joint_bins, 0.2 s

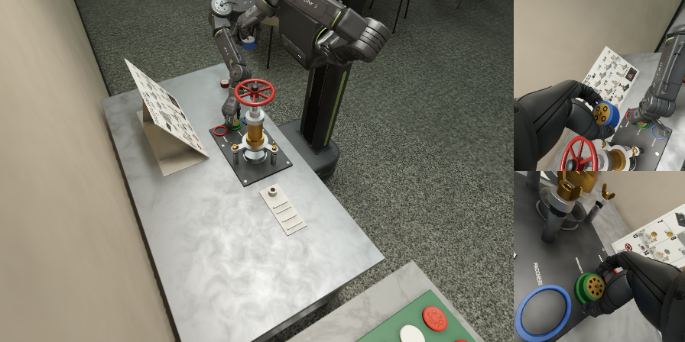R joints 97 3 -115 95 55 -48 76, 487 131 37, 0 0 -100, 81 59 0, 58, tips 13 4 104, 20 74 105, 5 75 105, -9 34 53, -18 33 47. L joints 149 54 -107 111 113 -75 34, 428 168 407, 0 0 -100, -91 42 0, 39, tips 14 -13 105, 20 -65 106, 5 -64 106, -8 -37 47, -18 -35 43. Torso joints 591. Base. Camera 827 997 916, -28 -53 -80, -89 46 0

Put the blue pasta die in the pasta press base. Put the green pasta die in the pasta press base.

135 129 133 130 141 124 120 185 128 128 128 128 128 128 128 128 128 128 128 129 128 128 129 128 128 128 128 128 128 128 76 128 128 128 128 128 128 128 128 128 128 128 128 128 128 128 128 128 128 128
